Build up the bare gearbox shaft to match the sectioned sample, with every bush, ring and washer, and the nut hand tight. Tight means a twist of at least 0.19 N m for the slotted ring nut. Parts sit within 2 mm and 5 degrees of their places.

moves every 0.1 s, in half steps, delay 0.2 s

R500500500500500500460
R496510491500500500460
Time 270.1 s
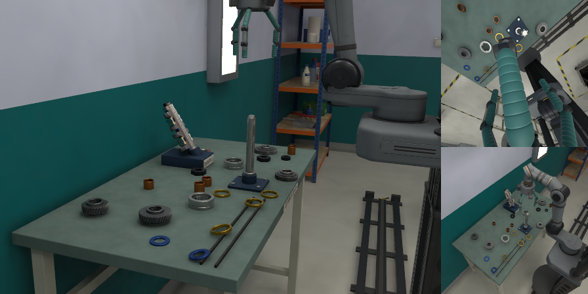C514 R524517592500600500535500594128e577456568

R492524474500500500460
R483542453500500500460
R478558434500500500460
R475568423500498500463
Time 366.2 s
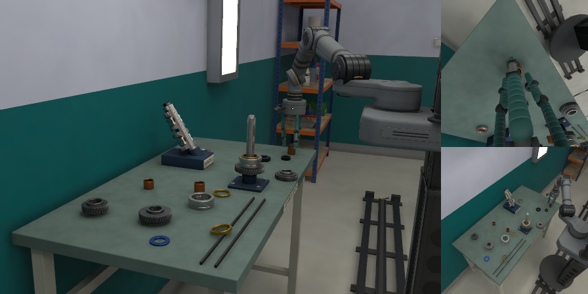C514 R583617721500600500595500468053e592503678

R500500500500500500473
hold
hold
hold
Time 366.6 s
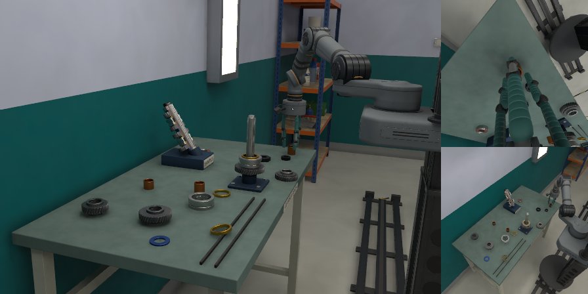C514 R583618721500600500595500468049e592504678

hold
hold
hold
hold
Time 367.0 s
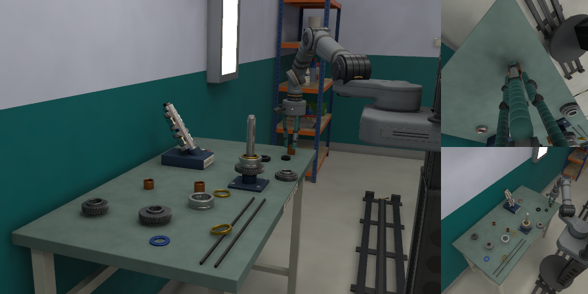C514 R583618721500600500595500468033e592504678

R500500500500498500490
hold
hold
hold
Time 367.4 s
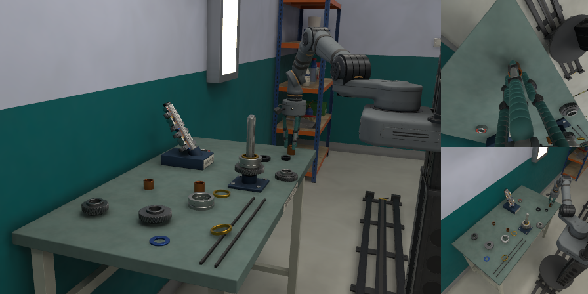C514 R583618721500600500595500469033e592504678

hold
R499480497
R498460492
R486444471
R473434450
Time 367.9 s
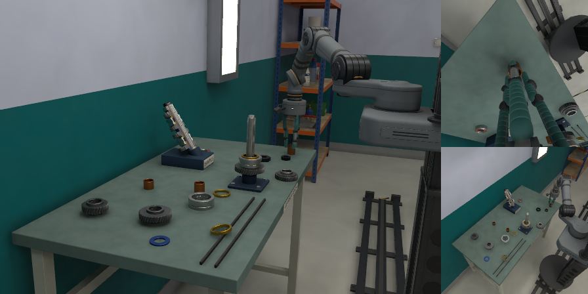C514 R583616721500600500595500469033e592502678

R465432433
R462434422
R459438419
R457440415
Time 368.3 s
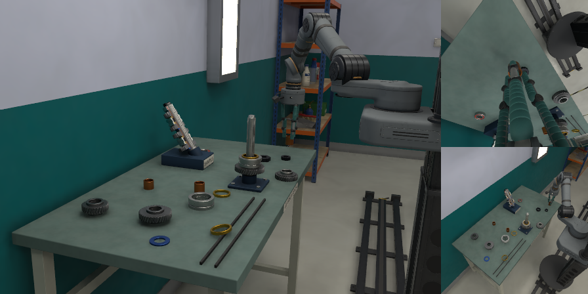C514 R578603711500600501595501469033e589489668

R455440414
R455440414
R455440414
R456442412
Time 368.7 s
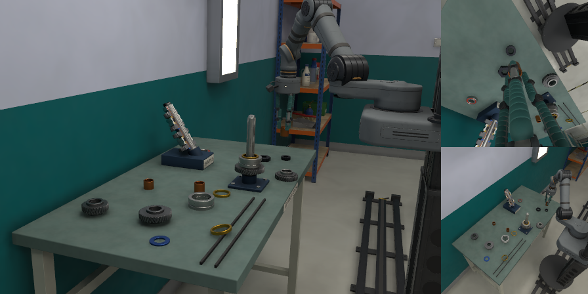C514 R569589693500600501595501469033e584476651

R455442414
R456440417
R456440417
R455440414
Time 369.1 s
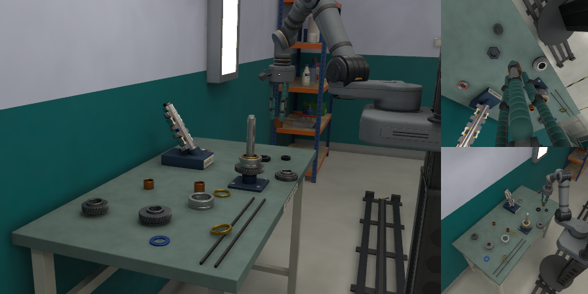C514 R559576674500600501595500469033e582467632

R453442413
R453444413
R453446413
R455450414
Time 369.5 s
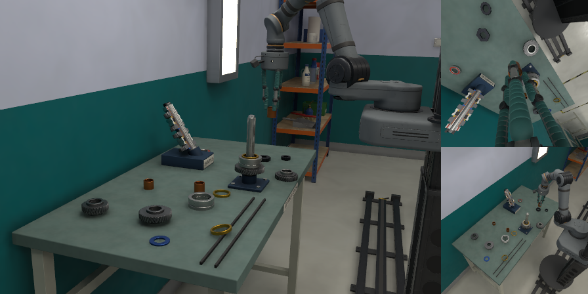C514 R550563656500600501595500469033e582461615

R454456411
R454464409
R454478411
R456494417
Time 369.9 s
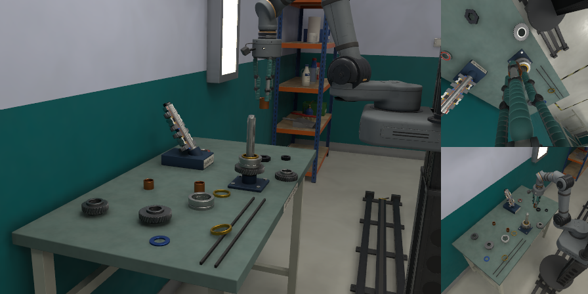C514 R540552637500600501595500469033e583458601

R463508432
R472518452
R485520473
R494518490
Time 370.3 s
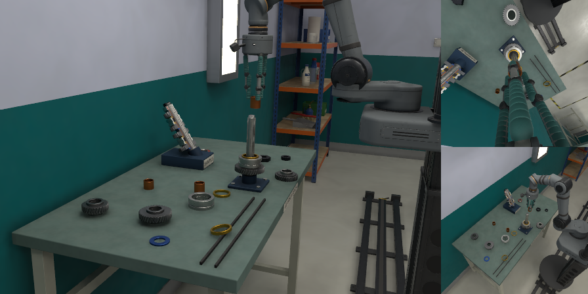C514 R531550619501600501595499469033e580458592

R499510497
hold
hold
hold
